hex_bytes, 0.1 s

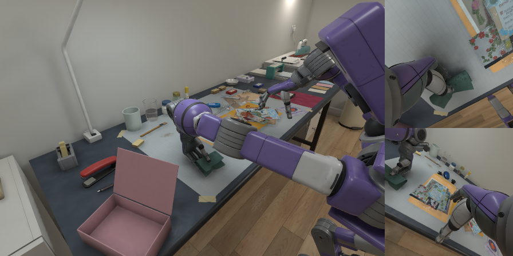R 305 353 708, 0 100 0, -71 0 71, 96, tips 15 -12 123, 21 106 124, 4 106 125, -13 107 122. L 37 497 599, 63 44 -64, 31 -90 -31, 0, tips 15 -38 125, 21 -53 126, 4 -53 125, -12 -48 122. Camera 526, -2 51 86, 100 4 0

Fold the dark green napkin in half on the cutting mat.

8008008008008008000008008008008008008008008008008008008008007E97E483B803806FFF800800800800800800800800800800800800
